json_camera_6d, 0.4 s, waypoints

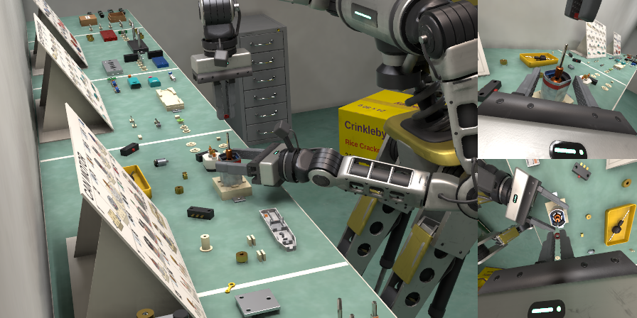R -27 -94 1514, 8 92 37, -96 17 -23, 11. L -18 2 1546, -89 -7 45, 44 -37 82, 64. Base. Camera 642, -8 -93 -37
{"right": {"position": [-0.027, -0.094, 1.514], "rotation": [0.275, 0.340, -0.899, -0.958, 0.172, -0.228], "gripper": 0.011}, "left": {"position": [-0.018, 0.002, 1.546], "rotation": [-0.107, -0.927, -0.359, 0.440, -0.368, 0.819], "gripper": 0.064}, "base": [0.000, 0.000, 0.000]}

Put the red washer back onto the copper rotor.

{"right": {"position": [-0.025, -0.074, 1.516], "rotation": [0.274, 0.337, -0.900, -0.959, 0.168, -0.229], "gripper": 0.000}, "left": {"position": [-0.018, 0.002, 1.546], "rotation": [-0.106, -0.927, -0.359, 0.441, -0.367, 0.819], "gripper": 0.064}, "base": [0.000, 0.000, 0.000]}
